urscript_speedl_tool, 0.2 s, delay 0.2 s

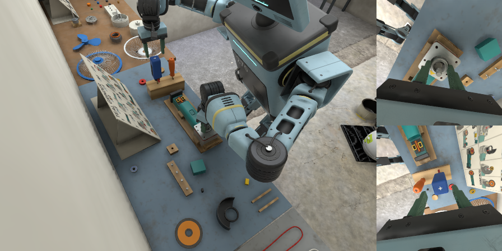R -132 605 845, 1 100 0, -91 0 -42, 62. L 100 764 558, 0 100 1, -57 1 -82, 41. Base. Camera 861, 2 81 59, 100 -3 0

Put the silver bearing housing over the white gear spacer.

speedl(in_tool([0.000, 0.000, 0.000, 0.00, 0.00, 0.00]), a=5) # right
rq_move(112) # right
speedl(in_tool([0.000, 0.000, 0.003, 0.00, 0.00, 0.00]), a=5) # left
rq_move(183) # left
set_base([0.000, 0.000, 0.00])
